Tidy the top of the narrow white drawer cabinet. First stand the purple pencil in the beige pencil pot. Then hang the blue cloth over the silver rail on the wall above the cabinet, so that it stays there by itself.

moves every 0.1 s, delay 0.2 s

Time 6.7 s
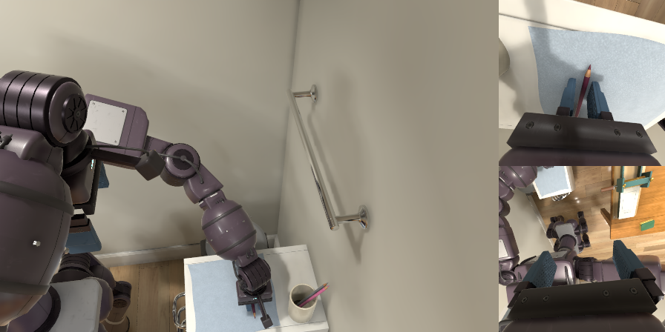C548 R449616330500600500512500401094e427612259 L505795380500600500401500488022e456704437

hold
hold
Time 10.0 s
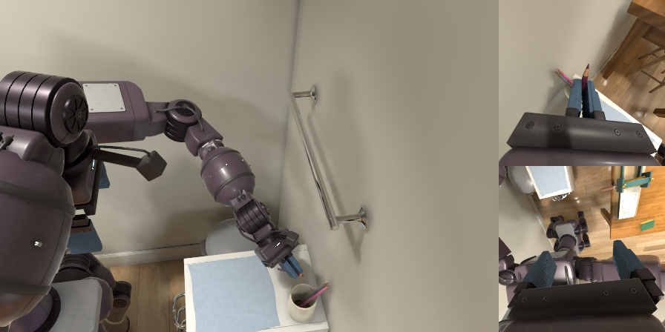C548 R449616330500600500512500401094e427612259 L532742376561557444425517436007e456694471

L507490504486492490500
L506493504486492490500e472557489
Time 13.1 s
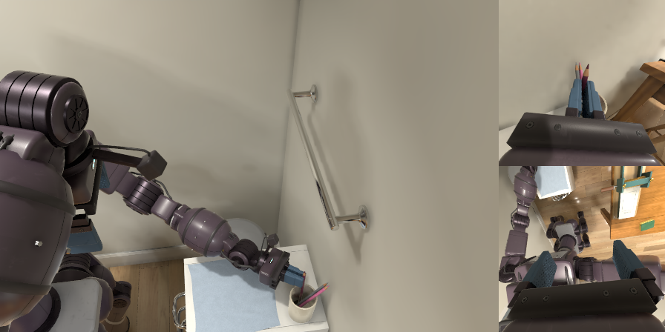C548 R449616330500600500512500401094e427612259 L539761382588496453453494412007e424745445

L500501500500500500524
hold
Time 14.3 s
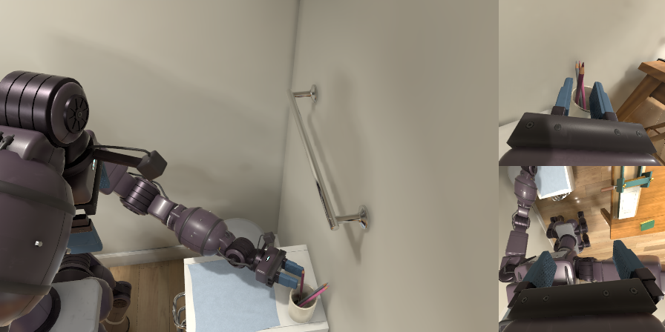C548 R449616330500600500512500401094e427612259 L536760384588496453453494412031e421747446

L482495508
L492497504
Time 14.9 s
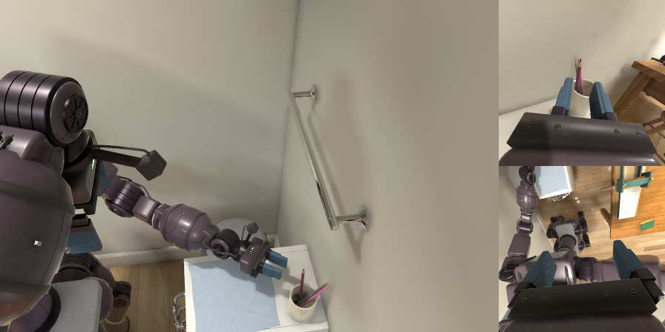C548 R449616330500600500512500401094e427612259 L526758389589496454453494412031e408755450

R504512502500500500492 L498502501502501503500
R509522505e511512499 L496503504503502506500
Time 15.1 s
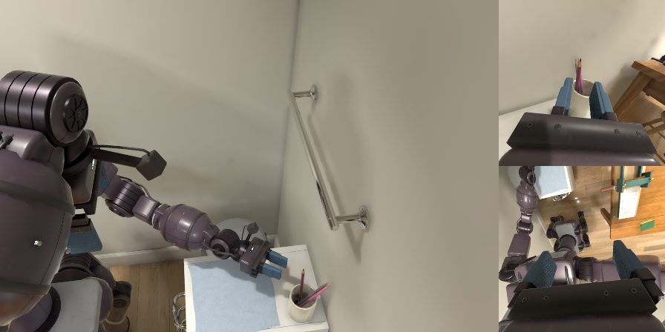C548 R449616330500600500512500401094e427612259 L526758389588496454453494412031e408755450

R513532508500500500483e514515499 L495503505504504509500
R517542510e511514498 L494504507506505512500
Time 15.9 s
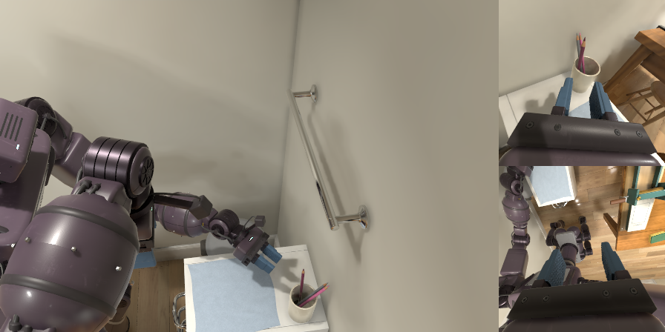C548 R461648338500600500513500401060e435621258 L521761394577531444444491418031e405756454

R518549512500500499491 L492503508507506514495
R519549512501499500500 L492503509507506514500
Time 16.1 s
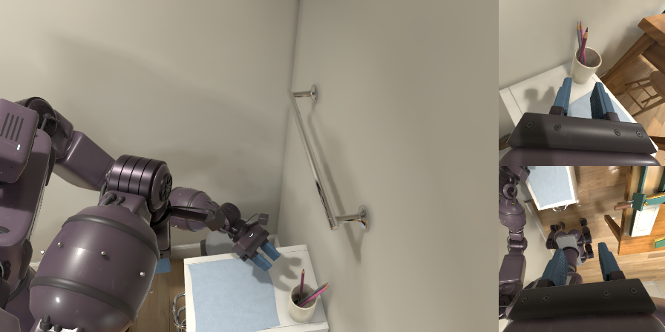C548 R465659341500600500513500401051e438623259 L519762396571541443441490420034e407755457

R519549512501499500492 L491504509507506514505
R519549512 L491504509506506514500
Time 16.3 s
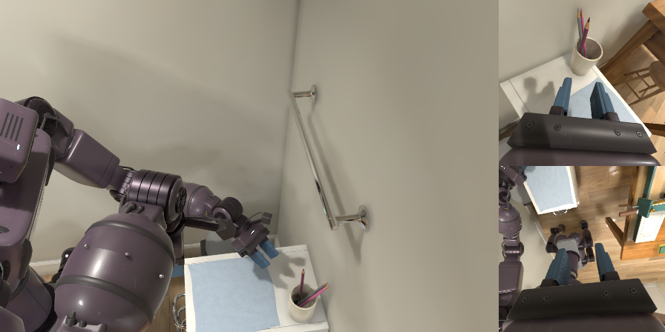C548 R469669343500600500513500401042e442625261 L517762398564551443439488422033e409753459

R519549512500500499495e521514515 L491504509506505514500
R519549512e521514516 L492504509507502514500
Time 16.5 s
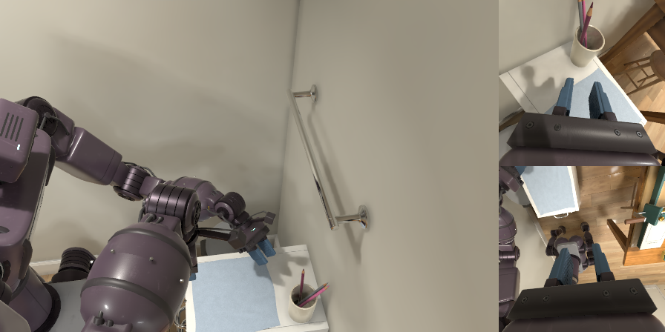C548 R473680346500600500514500401034e446629263 L515763400556560443437486424029e412751462

R518548513e521517516 L493505509507499513500
R519548512501500500500e521520517 L494507508506495513500
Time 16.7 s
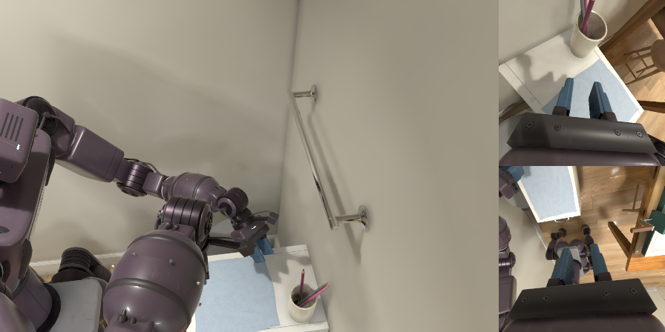C548 R477691348500600500514500401029e451632266 L513764401547568444436482425029e414749465

R519548512501499500500e520520517 L494507507506491512500
R518548512 L494509507507488512500
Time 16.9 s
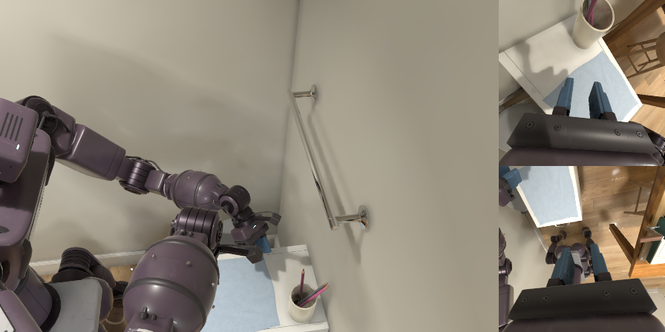C548 R481701351500600500514500401029e456636270 L512766404541575449439481423029e416747466

R518547512500500500503 L496508507507487511500
R519547512 L496508507507486511500
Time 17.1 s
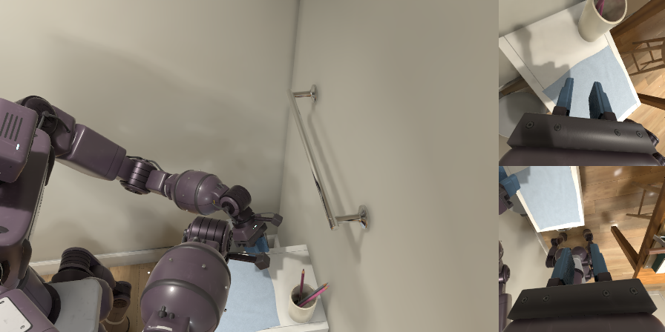C548 R485712353500600500515500401029e460640273 L510767405538581455447479418029e417747465

R519547512e517524521 L495508507507486511500
R519548512e516525522 L495509507506487511500e507496497
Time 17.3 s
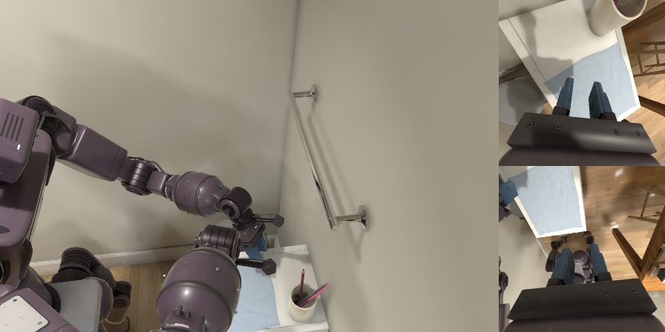C548 R489722356499600500515500401029e464645277 L510769406535586463457479412029e418747464

R519547512500499499503e514527522 L495509506506487511500e511491503
R518547512500499499496e513529522 L495508506507486511500e513488506
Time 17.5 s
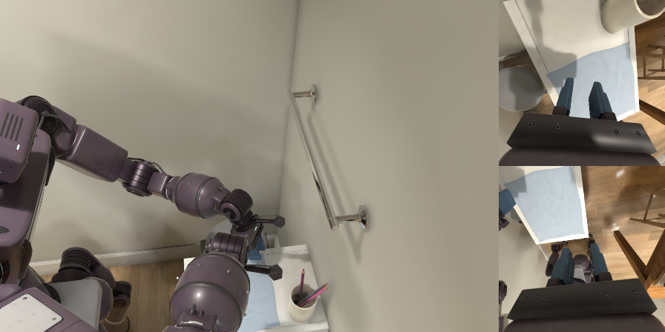C548 R493732358499600500515500401032e468651282 L508771408531590471468481407029e419746463

R519547512e511530523 L495507507507486511500e514488505
R519548512e510531524 L495508507507487511500e514488504
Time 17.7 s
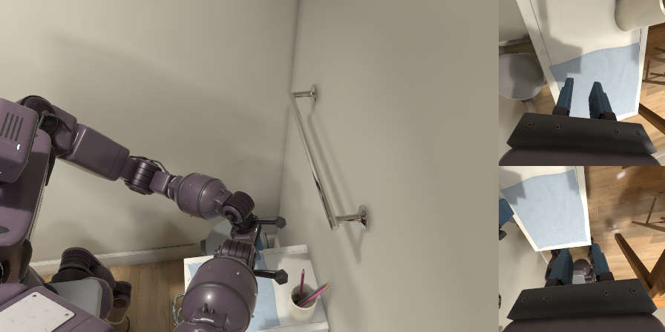C548 R497742361500600500516500401033e471657287 L507773409526594478479483404029e421745463

R519547512500500500505 L495508507506487511500e515488503
R518547512 L495507507506487511500e514487503
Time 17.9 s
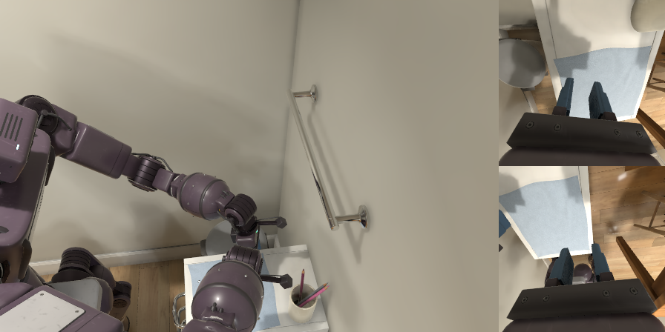C548 R500752363500600500517500401033e474663291 L506775411520597485491487401029e424742464

R518546512501500499500 L495509507506488511500e514487501
R518545510 L497513505505490509500e513488499
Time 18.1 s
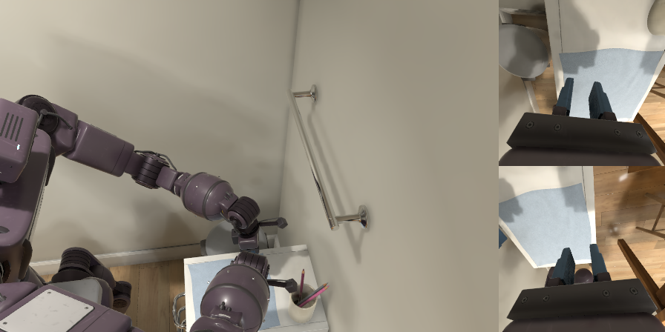C548 R504763366499600500517500401028e475670297 L505777412513599491501491400029e427740465

R516543508 L500519504504492507500e511491498
R513538506 L503523504503494504500e508495495
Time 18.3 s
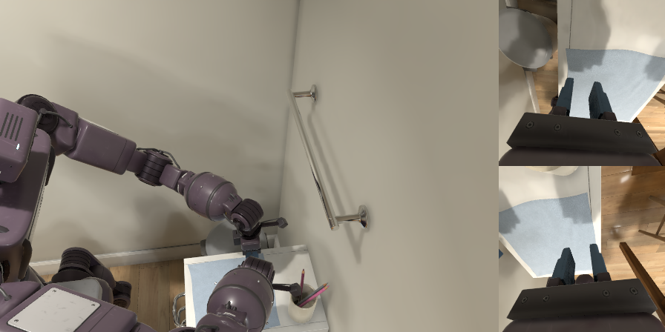C548 R508773368499600500517500401028e476678302 L504779413506600497510496401029e430737465

R510531504 L505523503501497502500
R508520502 L504517501
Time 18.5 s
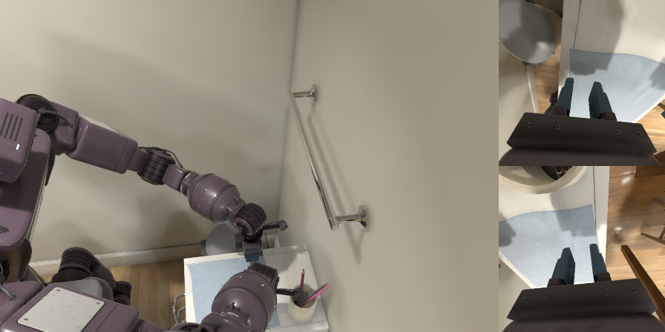C548 R511782369499600500517500402028e476685307 L504783414501600500516499401029e432735465

R504511501 L503511500500500500500
R502505501 L501506500
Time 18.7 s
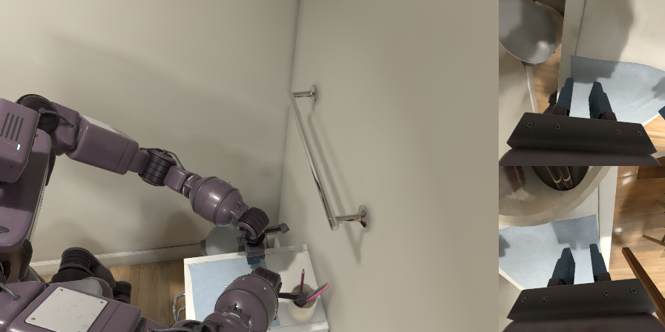C548 R513788370500600500517500401028e476690311 L506788415500600500517500402029e433734464

R501502500
L500500500
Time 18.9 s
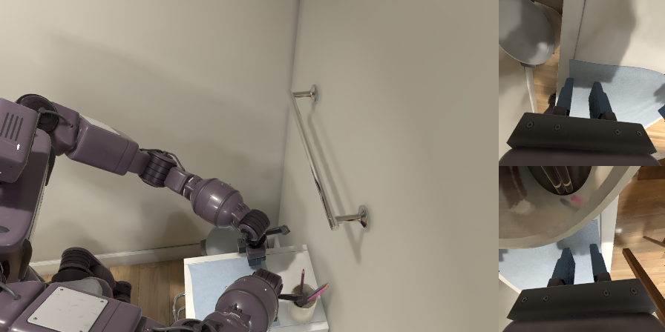C548 R513790370500600500517500401028e475692312 L506790415500600500517500402029e433734462

hold
R500501499 L500501500
R502505497 L500505498
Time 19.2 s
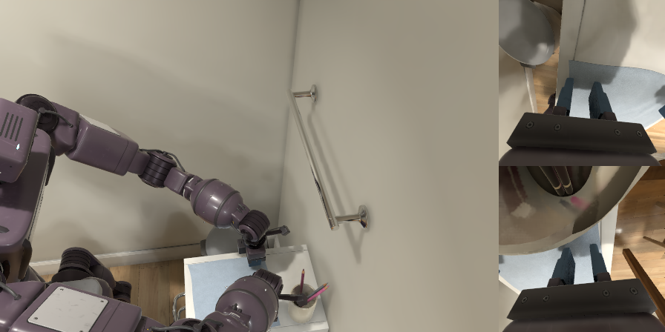C548 R514790370500600500517500401028e475693312 L506790415500600500517500402029e433735462

R503510494 L499510497
R502511495 L500512497500500501500
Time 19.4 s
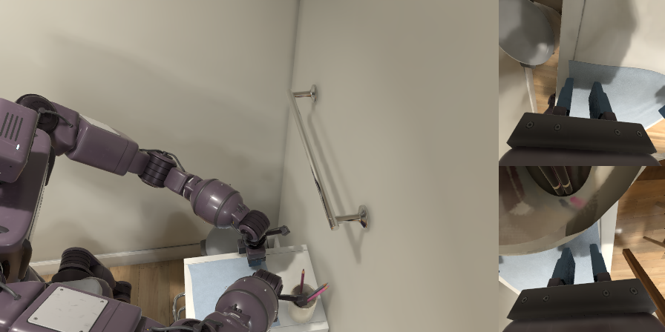C548 R514790370500600500517500401028e475693312 L506791415500600500517500402029e433735462

R501510498 L500511499
R500508501 L500508500
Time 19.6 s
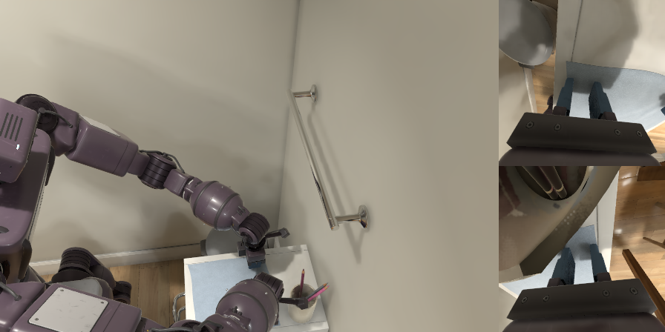C548 R514793368500600500517500401028e475694312 L506793414500600500517500402029e433735461

R499509500 L499508500
R499507500
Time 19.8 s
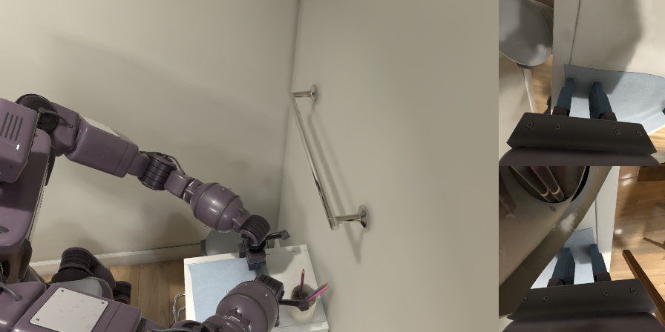C548 R515794368500600500517500401028e474696313 L506795414500600500517500402029e434735460

hold
R499505500500500501500 L499506501
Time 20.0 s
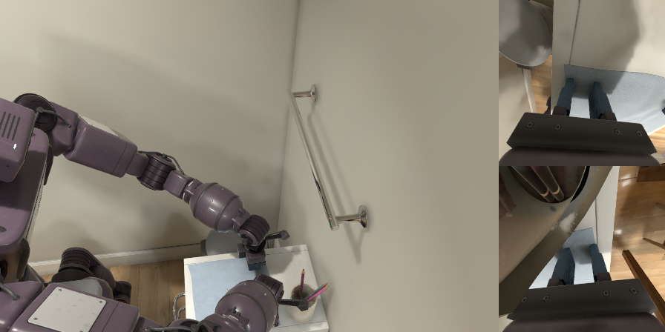C548 R515794368501600500517500401028e474696313 L506795414500600500517500402028e434735459

R499505500500500501492 L500505500500500501492
R499503502 L500504499
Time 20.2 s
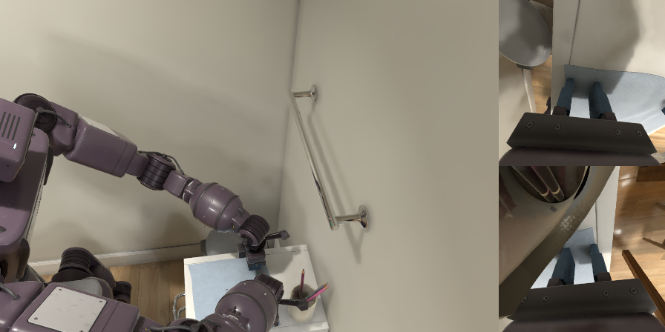C548 R515794368501600499517499401028e474696314 L506795414500600500517500402029e433735459

R499502503501500501490 L500503497501500500490
R499502504 L501502496
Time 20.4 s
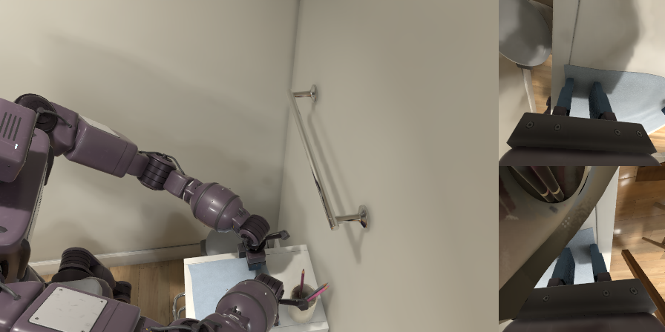C548 R515794368500600499517499401028e474696314 L506795414500600500517500402029e434735460

R499501505 L501501495
R499501505501499500490 L501501496500500500491
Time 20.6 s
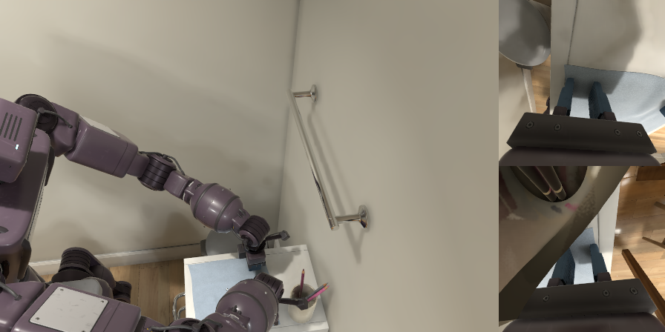C548 R514794369500600499517499401026e474696314 L506795413500600500517500402021e434735460

R499501505501499500491 L501501496500500500491
R499501504500500500495 L501502496500500500495
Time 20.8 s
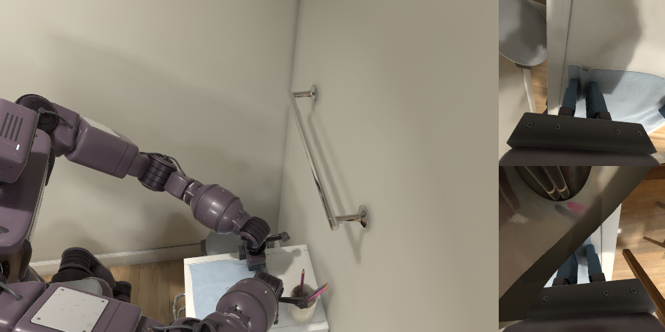C548 R514794370500600499517499401012e475696314 L506795412500600500517500402012e434735459

R499501505 L501502496
R499502503500500500495
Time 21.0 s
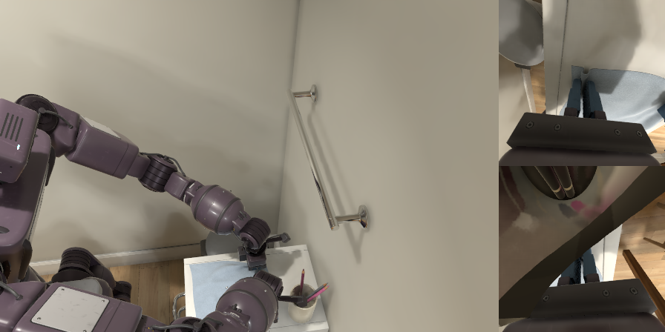C548 R514794371500600500518500402008e475696315 L506795411500600500517500402004e434735458

L500503499
R500503500
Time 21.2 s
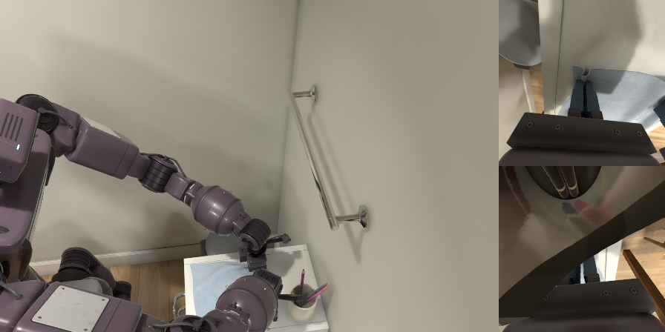C548 R514794372500600499517499402009e475696315 L507795410500600500517500402003e435735458

R500503500
hold
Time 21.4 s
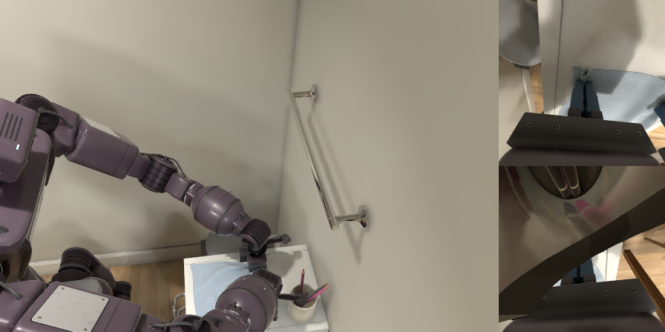C548 R514794372500600500517500402002e475696316 L507795410500600500517500402003e435735457

hold
hold
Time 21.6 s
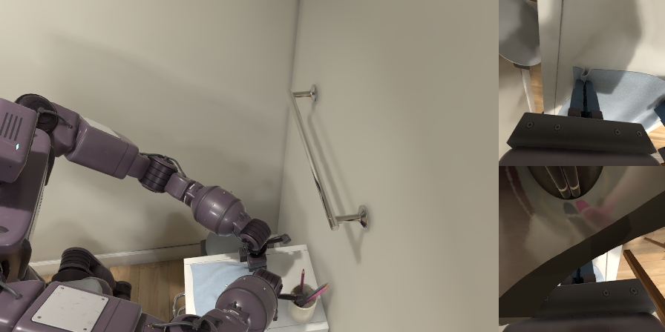C548 R514794372500600500517500402002e475696316 L507795410500600500517500402003e435735457

hold
R499502500
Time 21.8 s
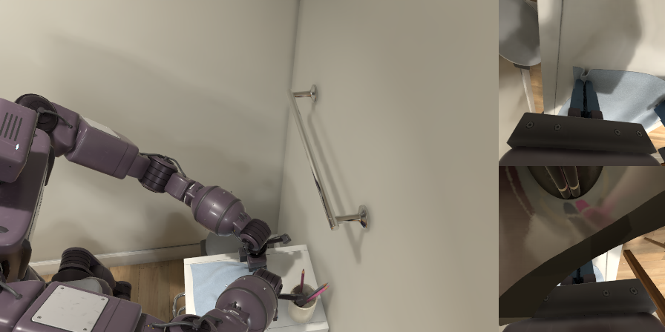C548 R514794372500600500517500402002e475696316 L507795410500600500517500402003e435735457

R499499500 L499499500
R498494499 L498495500
R497485499 L497485499
R497475499 L496475499
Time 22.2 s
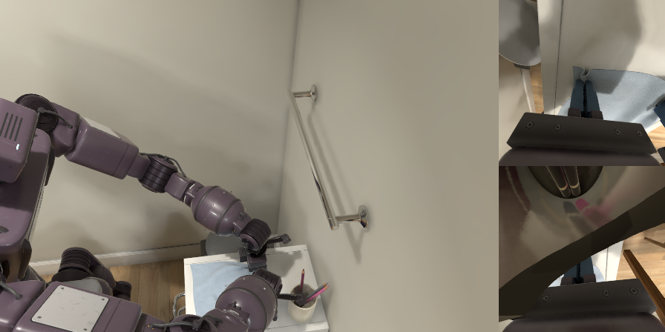C548 R514794372500600500517500402002e475696316 L507794410500600500517500402003e435735457

R497467500500500498500 L496467500500500498500
R497462501501501496500 L497463501501500496500
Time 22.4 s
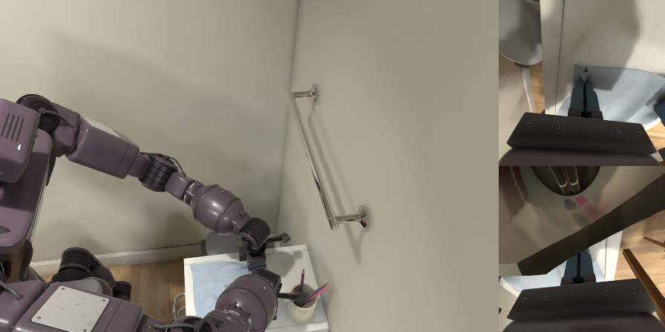C548 R513791372500600500517500402002e475694314 L506792410500600500517500402002e435735459

R499456501501501493500 L500456502502501493500e504489519
R502452501502501491500 L504451502502501490500e508482522
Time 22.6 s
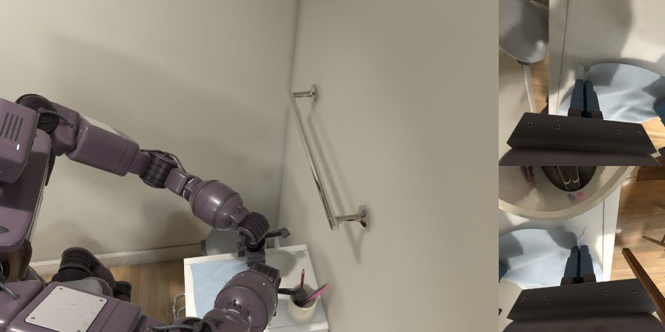C548 R513784372502600500517499402002e476688311 L505784410502600500517500402002e434734462

R504449503502501489500 L505448503502501489500
R504448503502501487500 L506447503502501488500e510478521
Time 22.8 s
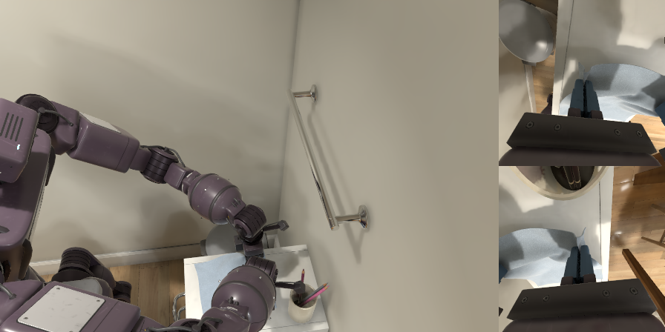C548 R512774372507600501516500401002e477681307 L505775410507600501517500401002e435732466

R504447503502501487500 L506447504502501487500e512474522
R504447503502501487500 L506446504502501486500e512473520
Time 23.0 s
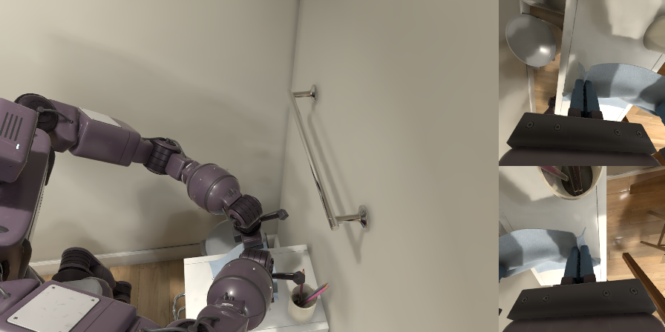C548 R513763373515599502516500401002e477673304 L506764411516599503516500401002e437727470

R505447504502501487500 L506445503502501486500e513467519
R505447503502501486500 L507445503502501487500e513467516
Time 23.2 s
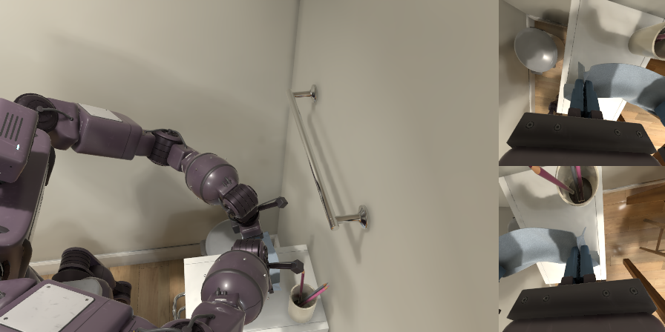C548 R514752373525597504515500401002e477666301 L507752412525597504515500401002e440722475

R505446503502501486500 L507445504502501487500e511469513
R504446503502501487500 L506446503502501487500e511465514
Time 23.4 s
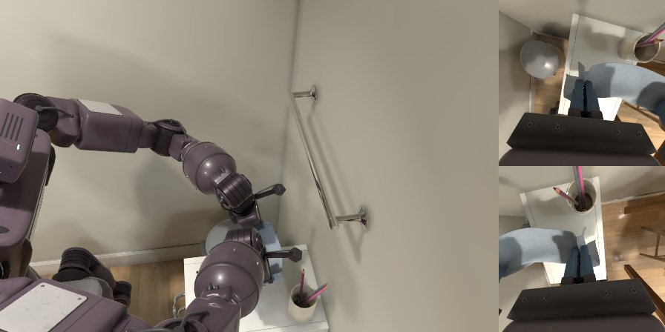C548 R515740374535594505514500401002e476659298 L509740413535593505515500401002e442715479

R505445504502501487500 L506444504502501486500e510463513
R504446503502501487500 L504444504502501487500
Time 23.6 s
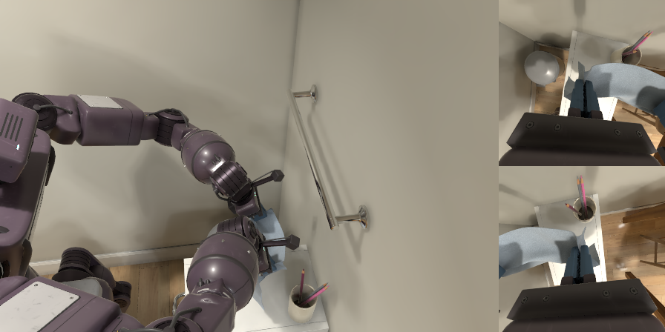C548 R516728375545589506514500401002e474653296 L510728413544589506514500401002e445709482

R504446503502500486500 L504445504502501487500
R504445503502500486500e491474495 L504445503502500487500e507462509
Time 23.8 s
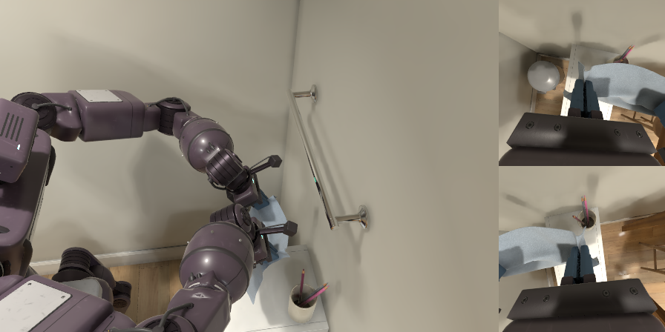C548 R517716376553584507513500401002e473647294 L511716414554584507513500401002e447700485

R504445504501500487500 L504444503502500486500e506459509
R503443504501500487500 L503443504502500486500e504465506
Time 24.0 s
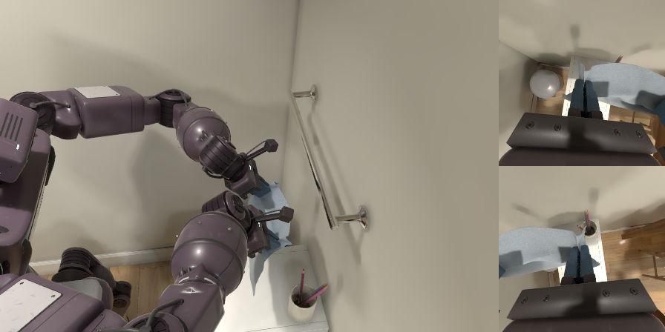C548 R517704376562578508513501401002e471642293 L512704415562578507512500401002e448695487

R502445504502500487500 L502445504502500487500
R504445504502500486500 L503445504502500487500
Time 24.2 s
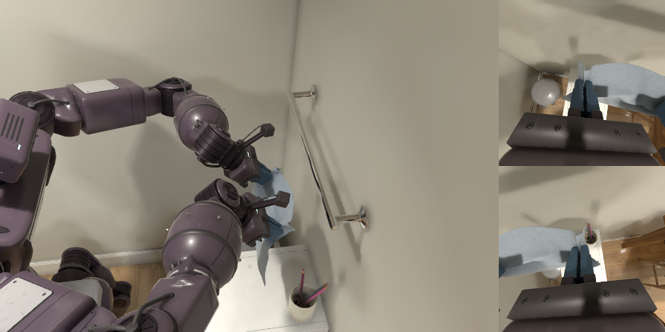C548 R518692377569572509513500401002e469636292 L513692416569571509513500401002e450685489

R504445504502500486500 L503444503502500487500
R503443504502500486500 L502442504502500486500e499461505
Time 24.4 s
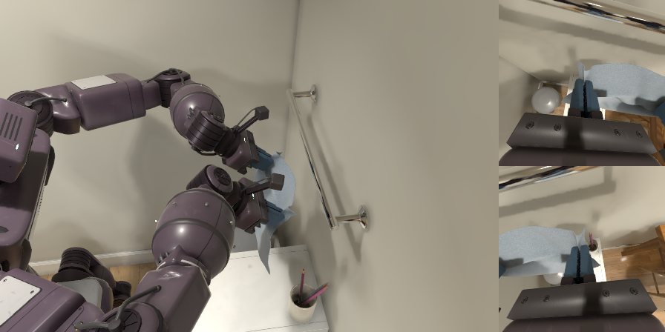C548 R518680378576565510513500401002e467631291 L513680417576564510513500401002e450679490

R503443503502500487500 L502443504502500486500e497458506
R502443504502500487500 L502443504502500487500e497466503
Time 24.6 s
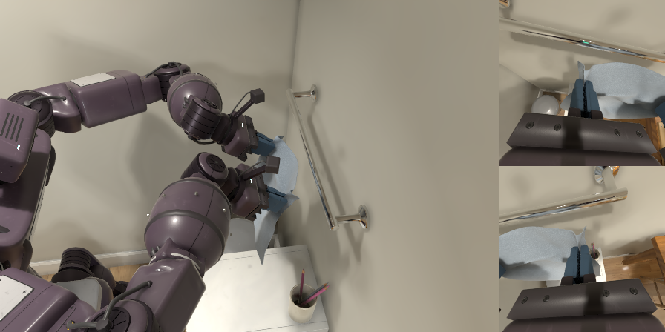C548 R519668379582556511513500401002e465628291 L514668417582556511513500401002e451674490

R503445504501501486500 L502445504501500487500e499475500
R504445504502501486500 L503444504501500487500e499476499
